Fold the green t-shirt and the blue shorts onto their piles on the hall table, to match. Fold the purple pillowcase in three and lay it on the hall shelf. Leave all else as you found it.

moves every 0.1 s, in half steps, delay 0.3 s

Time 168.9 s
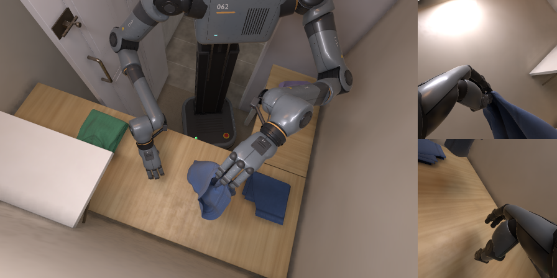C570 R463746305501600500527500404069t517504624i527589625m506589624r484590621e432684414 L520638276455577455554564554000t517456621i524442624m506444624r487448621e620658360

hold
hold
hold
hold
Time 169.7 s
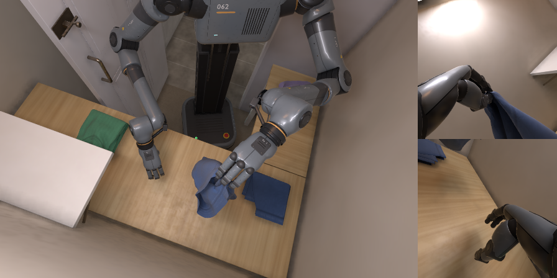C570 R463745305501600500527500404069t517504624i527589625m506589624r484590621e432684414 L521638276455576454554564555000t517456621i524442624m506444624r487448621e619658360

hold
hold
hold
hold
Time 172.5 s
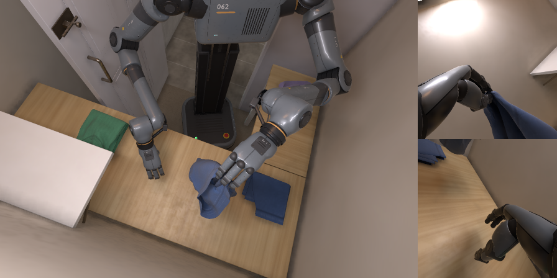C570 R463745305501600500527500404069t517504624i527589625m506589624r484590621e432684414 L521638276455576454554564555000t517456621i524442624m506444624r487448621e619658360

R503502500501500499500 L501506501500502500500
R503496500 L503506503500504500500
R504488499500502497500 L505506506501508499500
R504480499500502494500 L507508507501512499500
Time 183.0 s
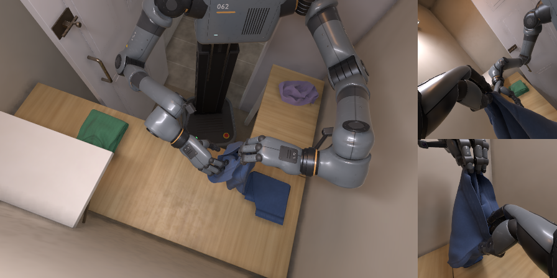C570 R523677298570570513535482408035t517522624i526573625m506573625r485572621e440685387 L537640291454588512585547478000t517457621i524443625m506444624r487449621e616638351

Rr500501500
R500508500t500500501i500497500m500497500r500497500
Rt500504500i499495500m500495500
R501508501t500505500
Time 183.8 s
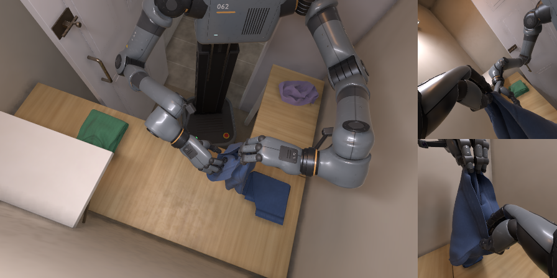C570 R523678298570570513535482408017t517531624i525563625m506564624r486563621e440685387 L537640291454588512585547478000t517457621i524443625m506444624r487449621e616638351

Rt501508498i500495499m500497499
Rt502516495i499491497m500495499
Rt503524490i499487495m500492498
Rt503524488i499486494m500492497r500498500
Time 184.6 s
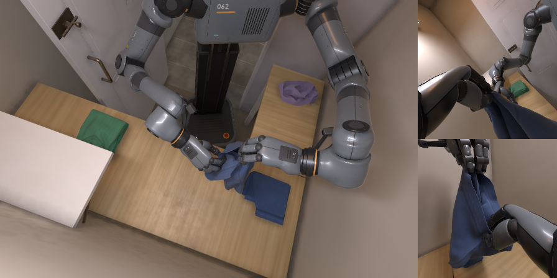C570 R523678298570570513535482408000t518544620i524557623m506558623r487557621e440685387 L537640291454588512585547478000t517457621i524443625m506444624r487449621e616638351

Rm500494498
Ri499482493r500499500
Rt504522489m500493497r500499500
Rt504523488i498481492m500492497r500499500
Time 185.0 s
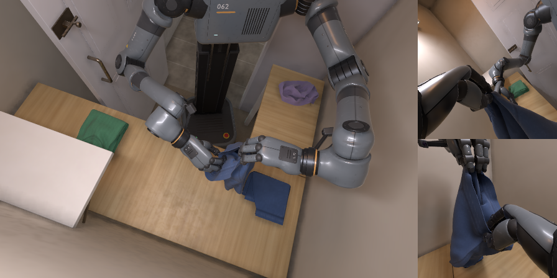C570 R523678298570570513535482408000t517545620i524557624m506557623r487555621e440685387 L537640291454588512585547478000t517457621i524443625m506444624r487449621e616638351

Rr500498500
hold
hold
hold
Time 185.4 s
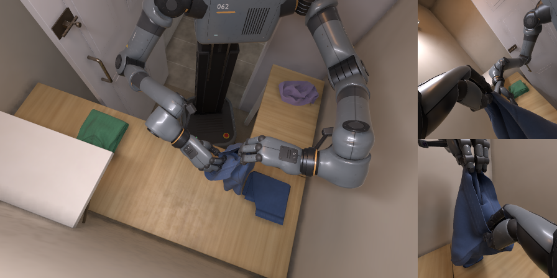C570 R523678298570570513535482408000t517545620i524557624m506557624r487552621e440685387 L537640291454588512585547478000t517457621i524443625m506444624r487449621e616638351

hold
hold
R499504501499498501500 L500510500
R496500501498496504500 L500514500
R492496500496494507500 L500520500
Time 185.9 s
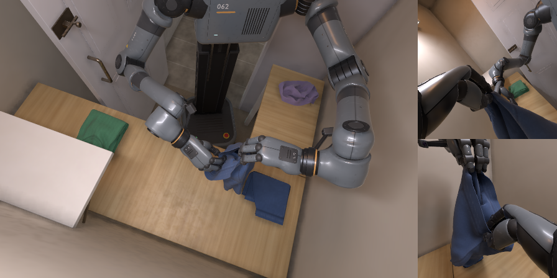C570 R523678298570570513535482408000t517545620i524557624m506557624r487552621e440685387 L537640291454588512585547478000t517457621i524443625m506444624r487449621e616638351

R487490498494492508500 L500524500
R484484498491488511500 L499528501
R482480498490486512500 L497534500
R480476499488486514500 L497538500
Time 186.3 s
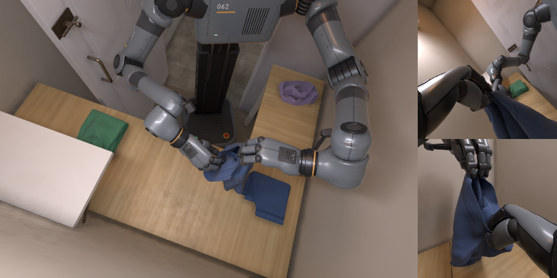C570 R521675298566574514540481410000t517545620i524557624m506557624r487552621e439683385 L537643291454588511585547478000t517457621i524443625m506444624r487449621e616639352

R480474499485484514500 L497540500
R479472498484482515500 L499542499
R479470498484482515500 L499542499
R477470499483482514500 L497542500
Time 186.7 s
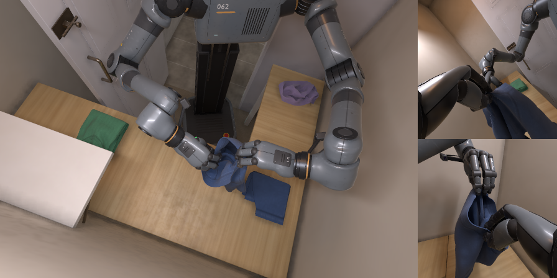C570 R517670298558580514550478416000t517545620i524557624m506557624r487552621e436679381 L536648291454588512585547478000t517457621i524443625m506444624r487449621e616641352

R475470499483484514500 L499542501e504510504
R477472499481484512500 L499542501
R480474499483484511500t504523488 L499540499
R480478499484486509500i498480492 L499540499
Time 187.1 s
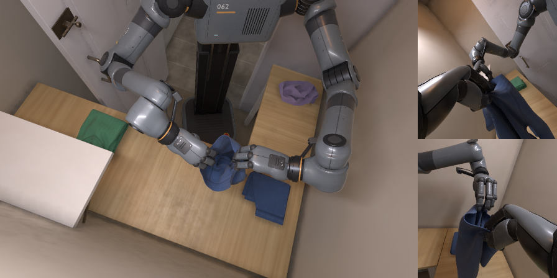C570 R512662297547588510564474427000t517545620i524557624m506557624r487552621e433672377 L536656290454588512585547478000t517457621i524443625m506444624r487449621e615645353

R480480499486488508500m500492496 L499538499
R483484499487490507500 L499532499
R486488500489492505500t504524487i498480491m500492496r500499500 L500526500
R492492500493494504500 L499520501
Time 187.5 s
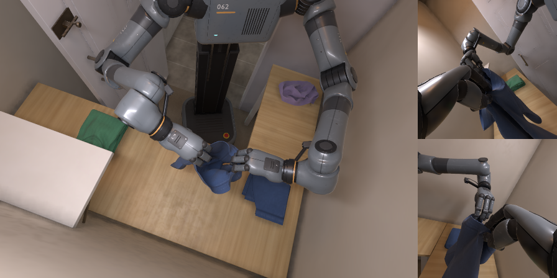C570 R506654297538592502574471440000t517545620i524557625m506556624r487552621e431667373 L535664290454588512585547478000t517457621i524443625m506444624r487449621e615648354

R497498500496496501500 L499516501
R499502501
hold
hold
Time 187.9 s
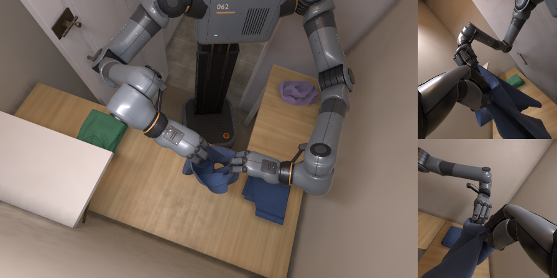C570 R504651296535594498578469445000t517545620i524557625m506556624r487551621e430665372 L535667290454588512585547478000t517457621i524443625m506444624r487449621e614650354

L501508501
hold
hold
hold
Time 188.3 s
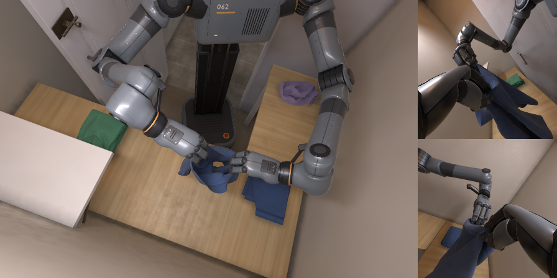C570 R504651296536593498578469446000t517545620i524557625m506556624r487551621e430665372 L535668290454588512585547478000t517457621i524443625m506444624r487449621e614650354

hold
hold
hold
hold
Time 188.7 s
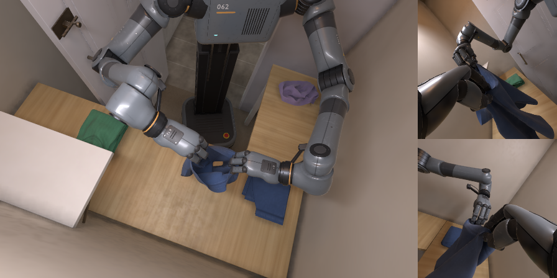C570 R504651296536593498578469446000t517545620i524557625m506556624r487551621e430665372 L535668290454588512585547478000t517457621i524443625m506444624r487449621e614650354

hold
hold
hold
hold
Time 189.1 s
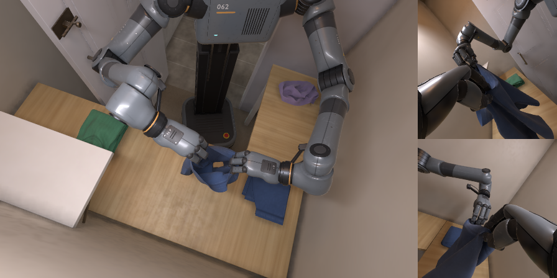C570 R504651296536593498578469446000t517545620i524557625m506556624r487551621e430665372 L535668290454588512585547478000t517457621i524443625m506444624r487449621e614650354

hold
hold
hold
hold
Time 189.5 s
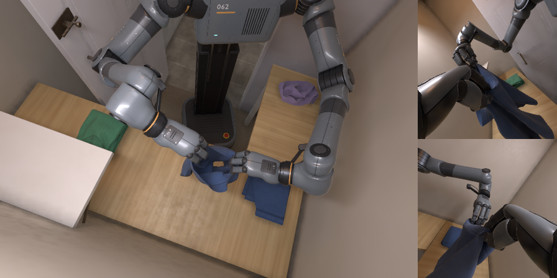C570 R504651296536593498578469446000t517545620i524557625m506556624r487551621e430665372 L535668290454588512585547478000t517457621i524443625m506444624r487449621e614650354

hold
hold
hold
hold
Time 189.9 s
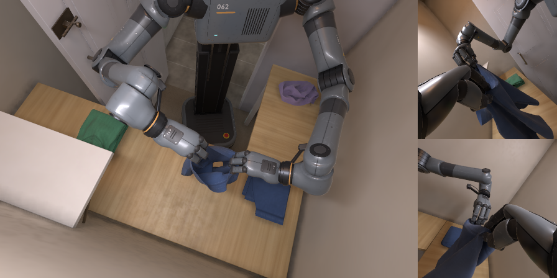C570 R504651296536593498578469446000t517545620i524557625m506556624r487551621e430665372 L535668290454588512585547478000t517457621i524443625m506444624r487449621e614650354

hold
hold
hold
hold
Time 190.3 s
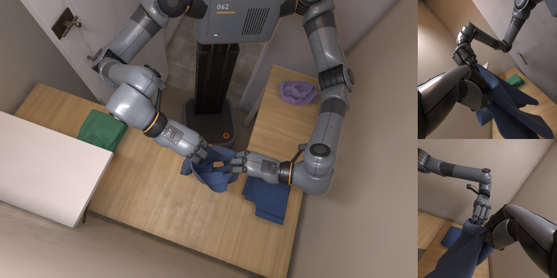C570 R504651296536593498578469446000t517545620i524557625m506556624r487551621e430665372 L535668290454588512585547478000t517457621i524443625m506444624r487449621e614650354

hold
hold
hold
hold
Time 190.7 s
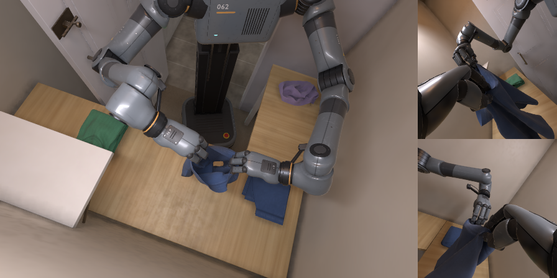C570 R504651296536593498578469446000t517545620i524557625m506556624r487551621e430665372 L535668290454588512585547478000t517457621i524443625m506444624r487449621e614650354

hold
Lt501490496i499510496m500504498r500499500
Lt500501500i500503499m500500499r500495500
Lt500511502i500496500m500494500r499489500
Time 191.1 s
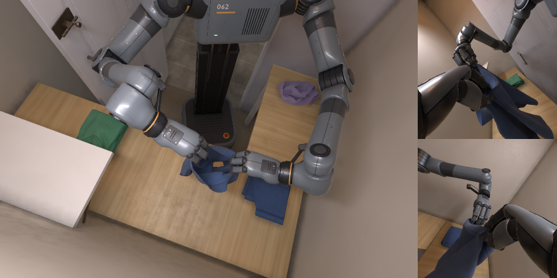C570 R504651296536593498578469446000t517545620i524557625m506556624r487551621e430665372 L535668290454588512585547478000t517457621i524443625m506444624r487449621e614650354

L500506500t500513502i500495500m500493500r499490500
Lt500512502i501494500
Lt500505501i500497500
Lt500501500m500500501
Lt500501500i500498500m500498500r500497500
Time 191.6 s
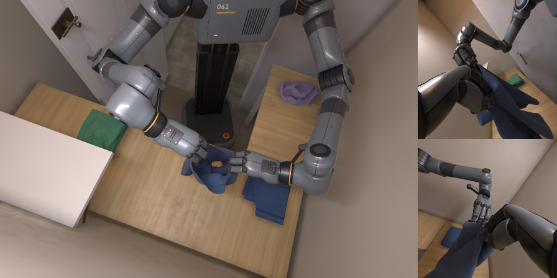C570 R504651296536593498578469446000t517545620i524557625m506556624r487551621e430665372 L535667290454588512585547478012t517467623i525439625m506438624r486439621e614650354

L501508501t500504500i500495500m500495500r499494500
L503506500t500502500i500498500m500498500r500498500
Lt500506500i501494500m500494500r499494500
L503504500t500502500i500499500m500498500r500498500
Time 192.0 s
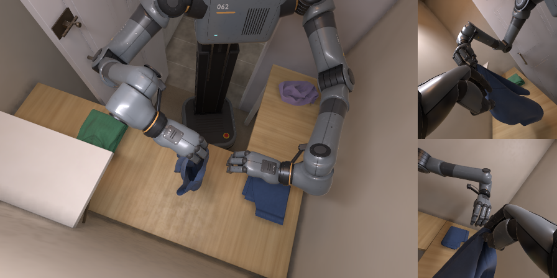C570 R504651296536593498578469446000t517545620i524557625m506556624r487551621e430665372 L535667290454588512585547478018t517471624i525436624m506436624r486436621e614650354

L504500499t500507500i501494500m500493500r499493500
L509494497501498499500t500502500i500499500m500499500r500499500
L513488496t500506500i501494500m500494500r499494500
L513480496502498496500t500501500i500499500m500499500r500499500
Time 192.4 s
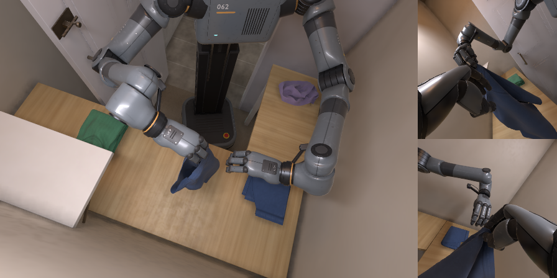C570 R504651296536593498578469446000t517545620i524557625m506556624r487551621e430665372 L536667290454588512585547478028t517475624i526431625m506431624r485431621e614650354

L516476496503496494500t500506500i501494500m500494500r499494500
L517476495504494496500t500501500i500499500m500499500r500499500
L517482495504494496500t500506500i501494500m500494500r499495500
L516490493504496493500t500501500i500499500m500499500r500499500
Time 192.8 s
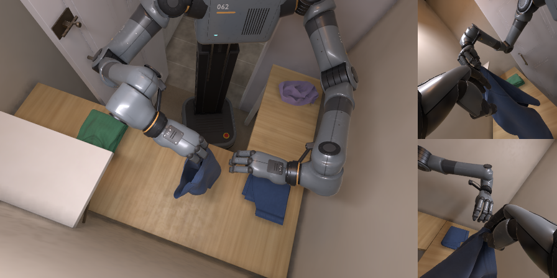C570 R504651296536593498578469446000t517545620i524557625m506556624r487551621e430665372 L538662289456589512587545480037t517480624i526427625m506426625r485426621e615647353

L514502495507494493500t500505500i500496500m500496500r500496500
R500506500 L511510495507492493500t500502500i500499500m500499500r500499500
R499504499500498500500 L510514493509492492500t500504500i500497500m500497500r500497500
R499502499 L510518490512490492500t500501500m500499500
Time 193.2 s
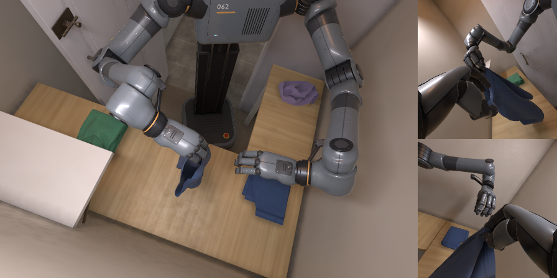C570 R504651296536593498578469446000t517545620i524557625m506556624r487551621e430665372 L542657287459590514589542485046t517484624i526422625m506422625r485422621e617644353

R496502498 L509522489513486490500t500502500i500497500m500498500r500497500
R494502497 L509526486513484490500e501492499
R494500497500498500500 L510530485516484491500t500502500m500498500e497490497
R494498497 L512532486519484491500t500502500i500499500m500498500r500499500
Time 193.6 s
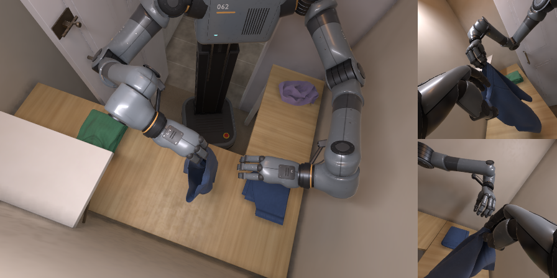C570 R504650296536593498579469446000t517545620i524557625m506556624r487551621e430665372 L545659285464591518593538495051t517487624i527419625m506419625r484419621e617642353

R496498496 L510532485520482492500i500499500r500499500
R493496496500498500500 L509534483520480492500i500499500r500498500
R493496496 L508536485520480492500t500501500i500499500m500499500r500499500
R493498496500498500500 L509536486521480494500i500499500r500499500
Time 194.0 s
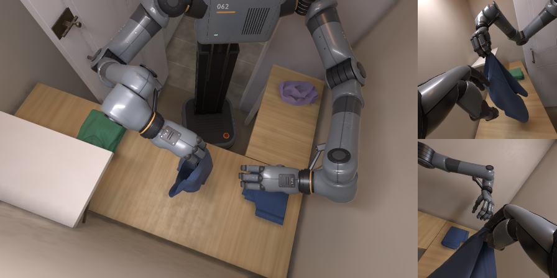C570 R502648295536593499579469447000t517545620i524556625m506556624r487551621e430664371 L547664282468591526595530512055t517489624i527418625m506417625r484417621e616641352

R494500497 L509536486521478496500
R496498498500498500500 L507536487521478496500t500501500i500499500m500499500r500499500
R496498498 L507536487520480498500
R494500497500498500500 L507534487518482499500
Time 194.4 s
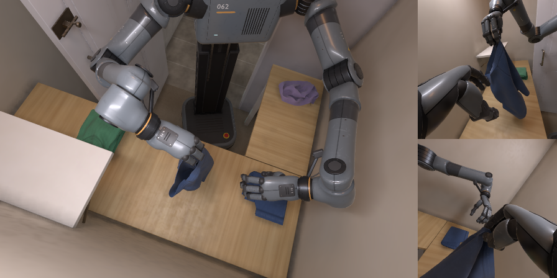C570 R501646294536593499580469448000t517545620i524556625m506556624r487551621e430663370 L549670279467587536593522531057t517490624i527417625m506416625r484416621e614641351

R494500497 L506530489517484501500
R494500497 L505528490514484500500t500501500i500499500
R496500498 L504526493513486499500
R499502499500498500500 L503522494511490500500
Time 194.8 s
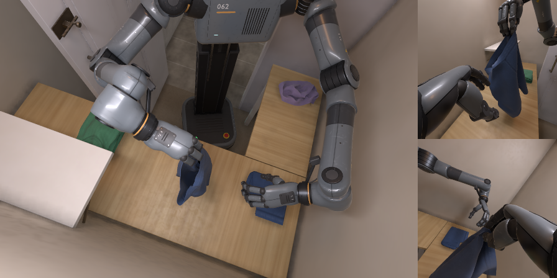C570 R500645293536593500580469449000t517545620i524556625m506556624r487551621e431661368 L550676276463582544587514547058t516491624i527416625m506415625r484415621e611642351

R499504499 L502516496507492502500
L502514496504494502500
hold
L500508500
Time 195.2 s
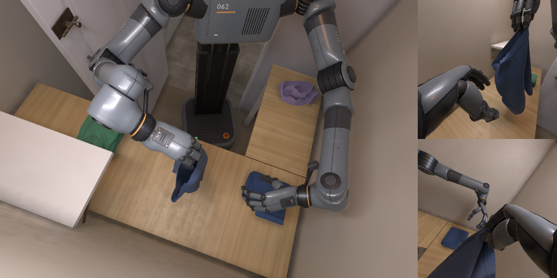C570 R499643293536593500581469450000t517545620i524556625m506556624r487551621e431660368 L551680275458577548582510556059t516491624i527415625m506415625r484415621e610643351

hold
hold
hold
hold
